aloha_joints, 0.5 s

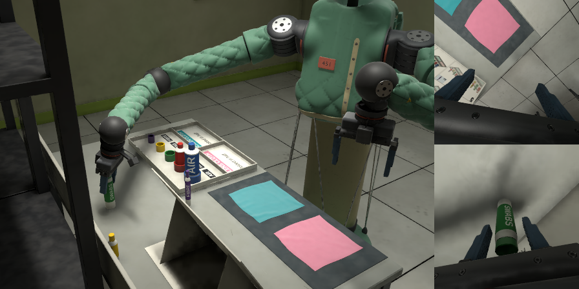R joints 53 56 -52 87 -122 96 -83, 838 -555 91, 5 -21 -98, 97 26 -1, 55. L joints 74 40 -55 102 82 -115 57, 783 203 348, 0 0 -100, 0 100 0, 110. Torso joints 644. Base. Camera 1736 300 871, -79 -40 -47, -46 89 1
[1.287, 0.692, -0.968, 1.787, 1.423, -2.016, 0.993, 1.00, 0.931, 0.978, -0.914, 1.512, -2.136, 1.674, -1.448, 0.50, 0.644, 0.000, 0.000, 0.000]

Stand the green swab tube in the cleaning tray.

[1.287, 0.692, -0.968, 1.787, 1.422, -2.016, 0.993, 1.00, 0.928, 0.974, -0.917, 1.505, -2.139, 1.665, -1.450, 0.50, 0.644, 0.000, 0.000, 0.000]
